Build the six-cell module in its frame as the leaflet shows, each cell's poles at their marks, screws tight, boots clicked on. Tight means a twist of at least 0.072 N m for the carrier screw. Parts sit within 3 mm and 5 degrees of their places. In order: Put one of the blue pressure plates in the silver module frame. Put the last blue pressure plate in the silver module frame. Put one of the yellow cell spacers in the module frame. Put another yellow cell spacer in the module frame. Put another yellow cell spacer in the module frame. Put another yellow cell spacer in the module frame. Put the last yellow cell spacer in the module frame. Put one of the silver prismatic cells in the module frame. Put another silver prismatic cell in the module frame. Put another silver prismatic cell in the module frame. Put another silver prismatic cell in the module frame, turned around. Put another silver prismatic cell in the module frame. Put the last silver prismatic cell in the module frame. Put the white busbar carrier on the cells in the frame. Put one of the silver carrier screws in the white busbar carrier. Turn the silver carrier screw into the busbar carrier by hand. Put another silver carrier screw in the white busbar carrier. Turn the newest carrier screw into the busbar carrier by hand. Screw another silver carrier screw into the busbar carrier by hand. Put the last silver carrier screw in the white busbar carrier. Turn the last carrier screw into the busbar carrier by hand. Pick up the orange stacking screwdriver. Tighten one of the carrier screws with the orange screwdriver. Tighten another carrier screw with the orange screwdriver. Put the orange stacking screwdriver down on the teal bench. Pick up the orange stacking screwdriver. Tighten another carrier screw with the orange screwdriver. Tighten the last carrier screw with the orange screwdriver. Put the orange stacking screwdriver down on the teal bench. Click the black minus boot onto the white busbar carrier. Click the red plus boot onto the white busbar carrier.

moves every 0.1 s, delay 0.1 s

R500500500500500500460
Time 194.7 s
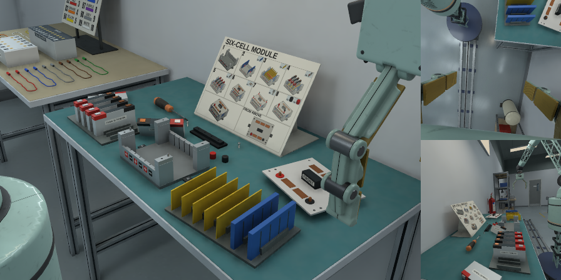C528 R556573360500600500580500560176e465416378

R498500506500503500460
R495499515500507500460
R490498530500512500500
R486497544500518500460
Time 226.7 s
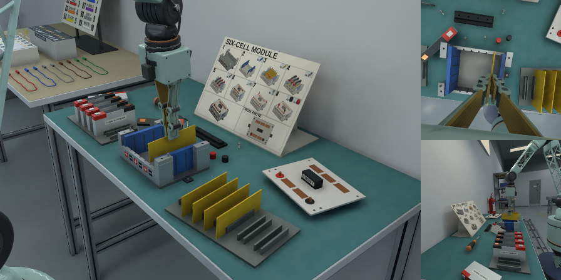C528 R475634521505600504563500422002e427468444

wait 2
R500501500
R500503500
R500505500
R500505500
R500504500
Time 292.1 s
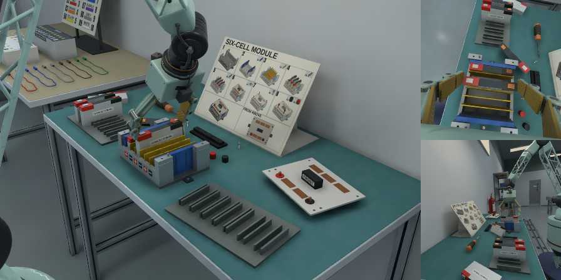C528 R464636535469587539577500563147e442472445

R500503500
R500503499
R500504499
R500504500
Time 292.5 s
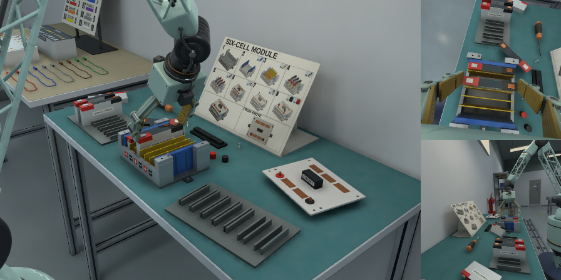C528 R464638535469586539578499563147e443473446

R501504500
R501503500
R500503500
R500504500
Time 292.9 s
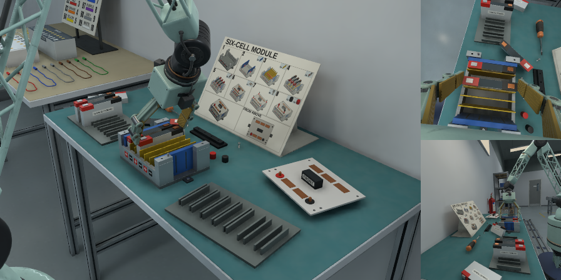C528 R464641535468586539578500563147e444474448

R500504499
R500503499
R500503499
R501503500
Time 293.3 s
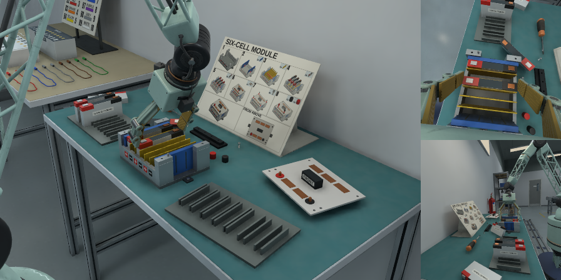C528 R464643535469586539578500563147e445475449

R500503500
R500503500
R500499500500500500500
hold
hold
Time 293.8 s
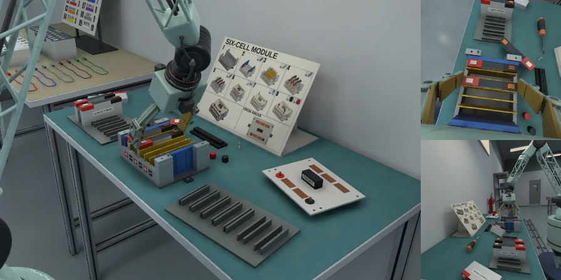C528 R464643535468586539578500563147e445475449

hold
hold
hold
R500500500500500500515
hold
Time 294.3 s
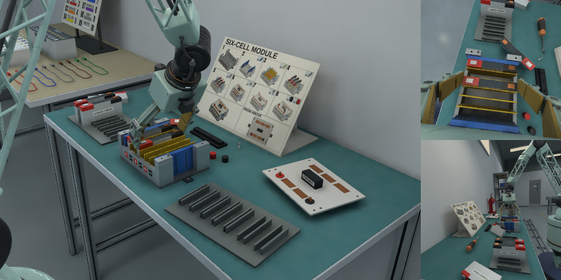C528 R464643535468586539578500563149e445475449

hold
hold
R499499501
R496494505
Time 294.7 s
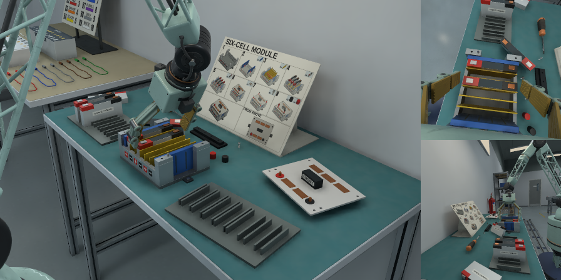C528 R464643535468586539578500563163e445475449

R491487511500500500503
R480486522
R470489534
R464494541
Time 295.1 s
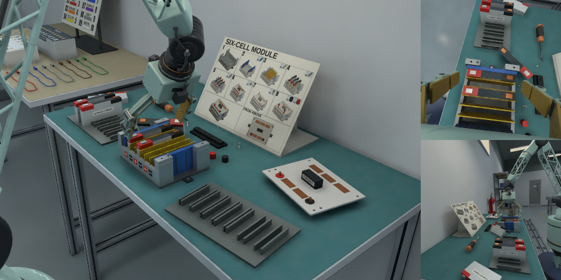C528 R457638544468587539578500563166e439474451

R464496543
R463498542
R464498543
R463498542
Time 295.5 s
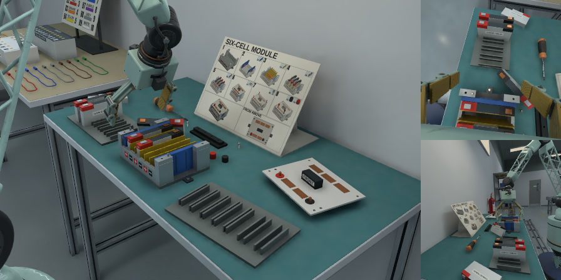C528 R441637562469587537578501563166e431475460

R463499543
R463499543
R463498543
R463498543
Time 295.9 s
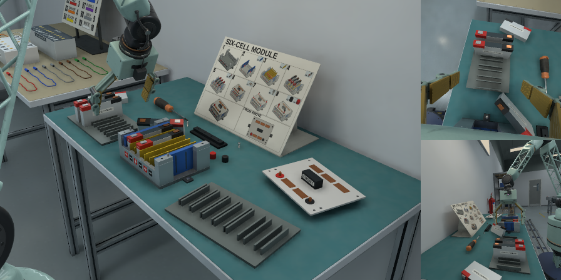C528 R426636580469587537578501563166e424479470

R463499543
R465499541
R467499538
R474499531
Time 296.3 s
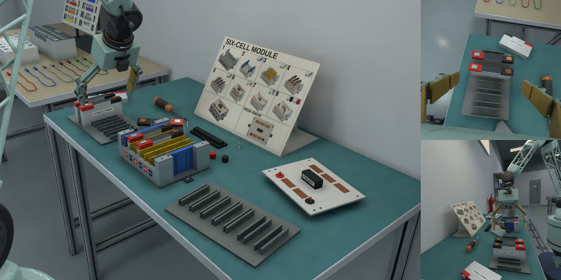C528 R411636597469587537578501563166e417484480

R482499521
R492499511
R497499504
hold
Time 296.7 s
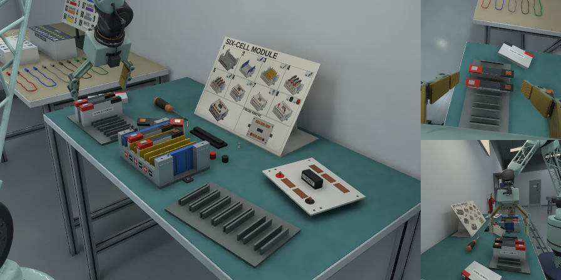C528 R406636603469587538578500563166e414485483

R500500500501500500500
hold
hold
R500509500
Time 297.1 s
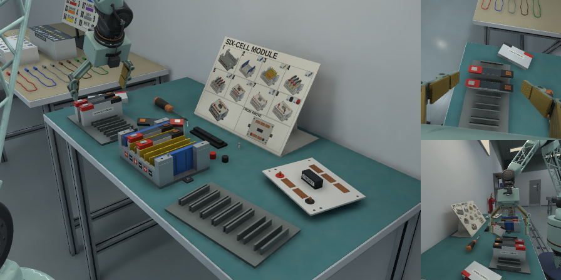C528 R406636603469587539578500563166e414485483

R500517500
R500521500
R500516499500499500500
R500509499
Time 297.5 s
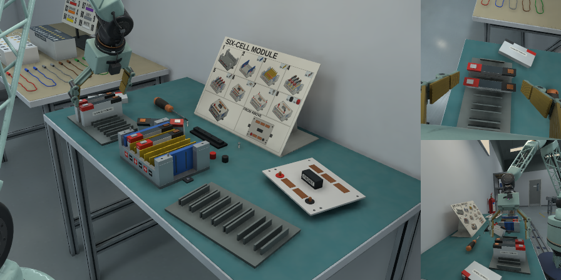C528 R406643603468587539577500564166e415488487

hold
R500500500
R501500500500500500465
R500500500
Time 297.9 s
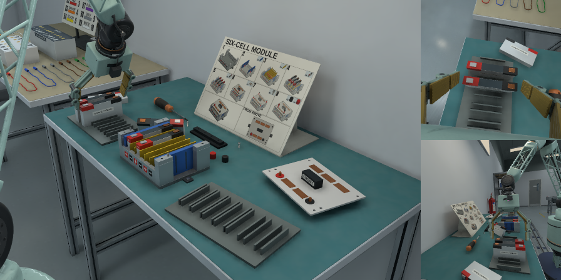C528 R406644603468587539577500564166e415488487

hold
hold
hold
hold
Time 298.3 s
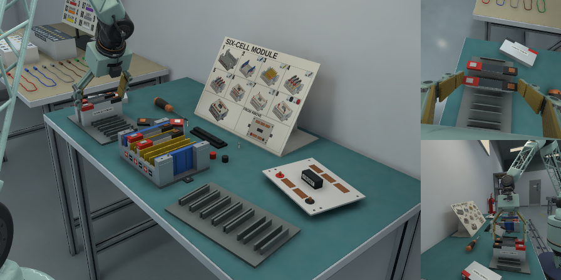C528 R406644603468586539577500564148e415488487

R500499500
R500490500
R500477500
R502460499
R504451496
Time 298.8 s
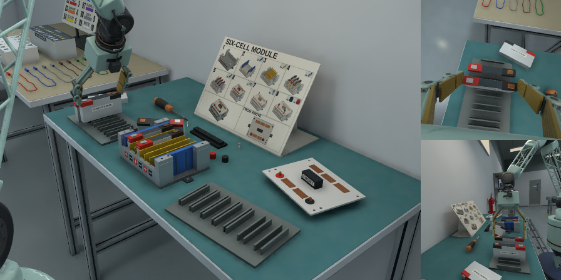C528 R406635603468587539577500564148e414485482

R512451486
R521460475
R530474465501500500500
R534487460
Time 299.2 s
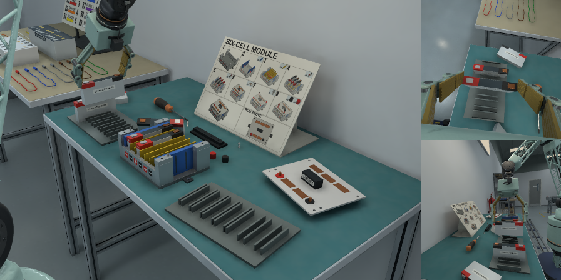C528 R414619593469586540577499564147e416476468

R536495457500500499500
R537498457
R537498456
R537499456498500499500
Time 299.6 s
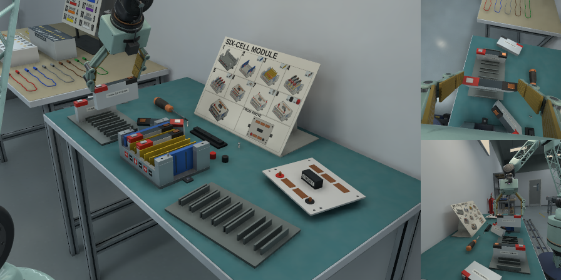C528 R429618575469586541577497563147e421471455

R536499456499500498500
R537499457
R537499457
R537500457498500498500
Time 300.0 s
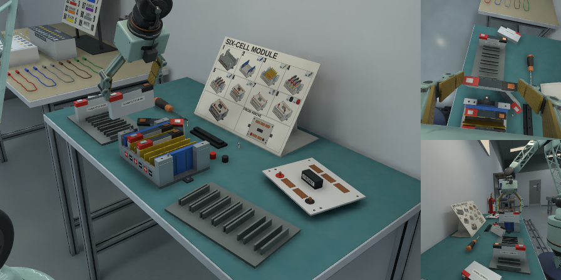C528 R444617557470586542578496563147e425468444

R536499456
R536499456
R537500457499500499500
R536503458
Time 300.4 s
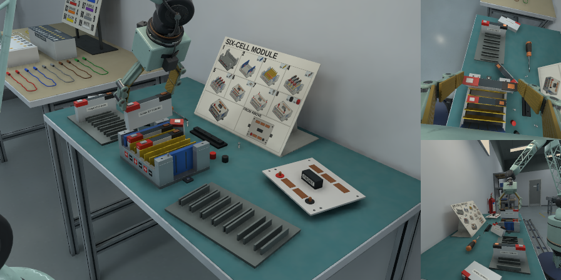C528 R459617539471586543577495563147e429466435

R534509460499500498500
R529516465
R520519477
R510519488
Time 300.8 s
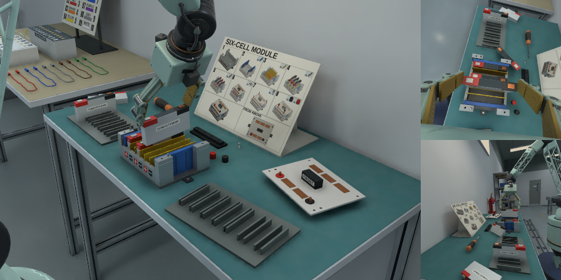C528 R471623525471585544577494563147e436466431

R503512496
hold
hold
hold
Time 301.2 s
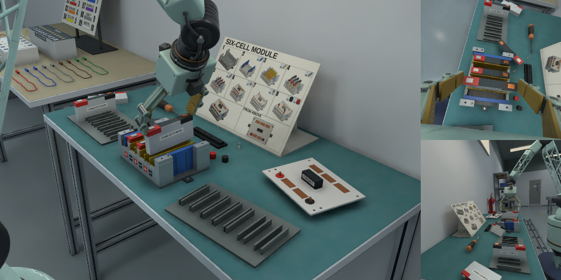C528 R472626524472586542577494563147e437467432

hold
hold
R500500500
R500501500
R500503500
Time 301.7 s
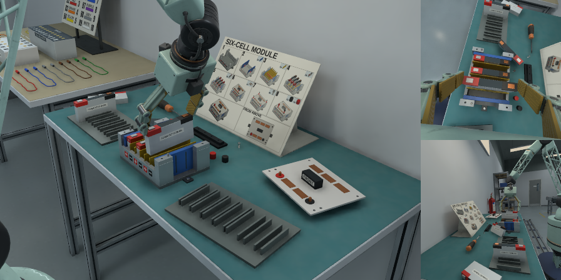C528 R472627524472586542577494563147e438467433

R500504499
R500505499
R500504499
R500504500
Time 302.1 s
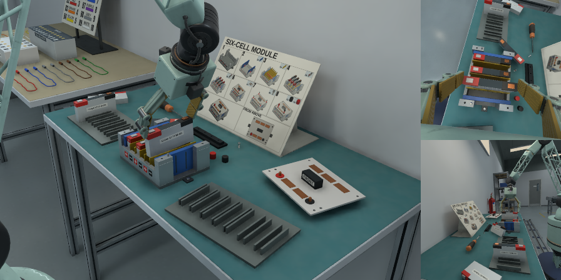C528 R472629524472586542577494563147e439468434

R500504500
R500504500500500499500
R500504499
R500504499
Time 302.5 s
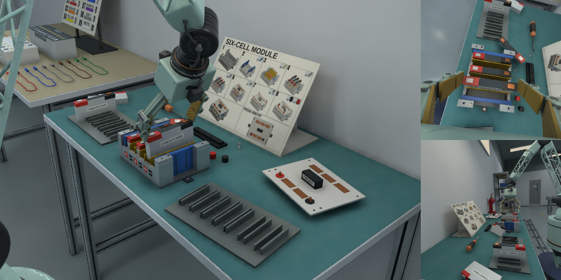C528 R472631524473587542577493563147e440468435

R500503500
R500502500
R500503499
R499504498
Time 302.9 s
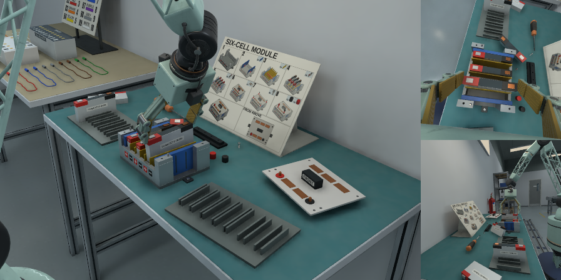C528 R472633524473587542577493563147e441469436

R499503499
R500503499
R501503500499500502500
R502504501498500503500
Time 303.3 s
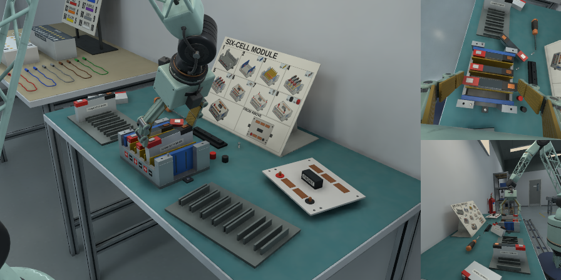C528 R472635524472586542577494563148e442470437

R503504502497500503500
R502504502498500502500
R501503501
R501503500
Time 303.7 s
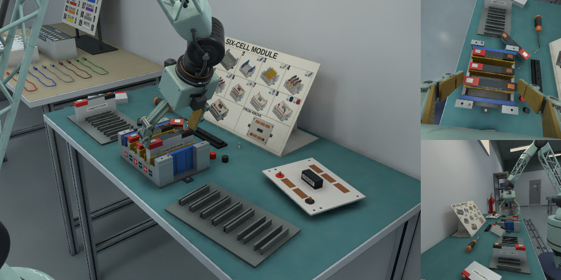C528 R473637525469587539577500564147e446472441

R500503499
R500503500
R500503500
R500504500
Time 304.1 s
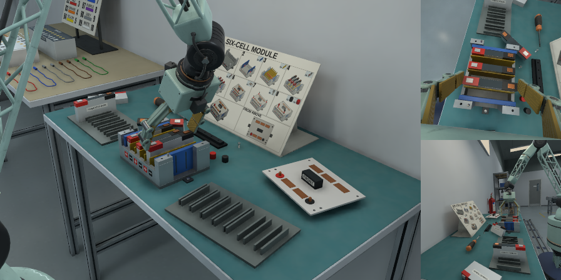C528 R473639525469587539577499563147e447473441

R500504499
R500504499
R500503499
R501504500
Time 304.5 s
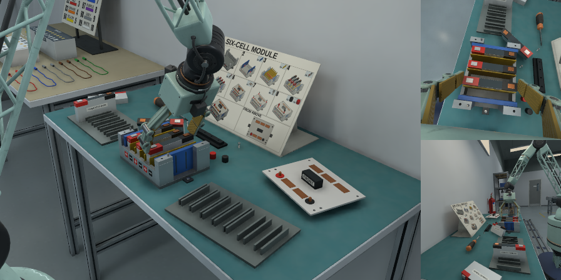C528 R473641525469587539577499563147e448474443

R500504500
R500504500
R500503499
R501503499500500500500
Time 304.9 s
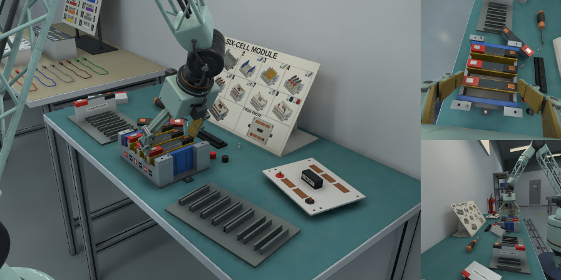C528 R473643525468587539577500563148e449474444

R500499500
hold
hold
hold
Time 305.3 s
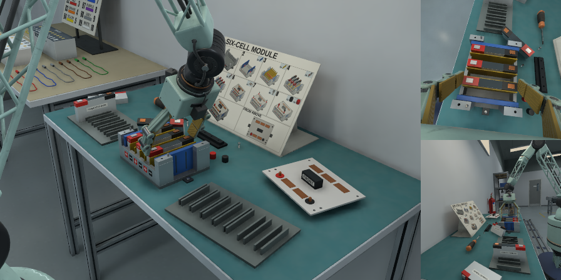C528 R473643525469587539577500563148e449474444

hold
hold
R500499500500500500515
R500500500
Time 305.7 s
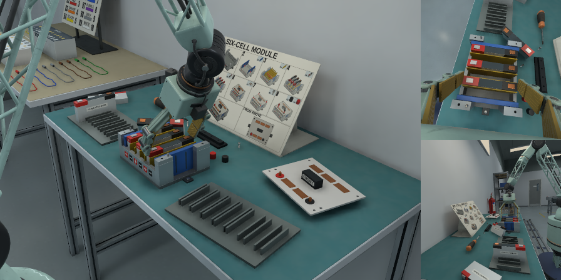C528 R473643525469587539577500563148e449474444

hold
hold
hold
R497495503
R493488508500500500503
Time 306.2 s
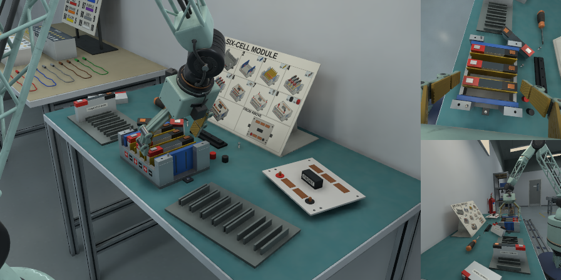C528 R473643525469587539577500563163e449474444

R483485519
R473488532
R466493541
R464496543
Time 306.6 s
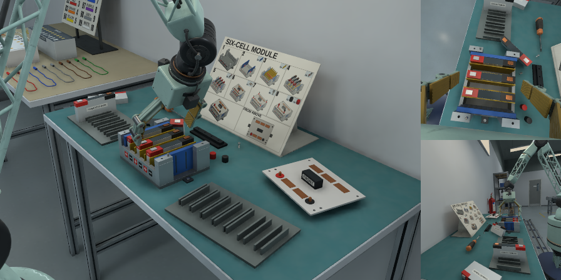C528 R464638535469587538577500563166e441473447

R463498543
R464499543
R463499543
R463499544
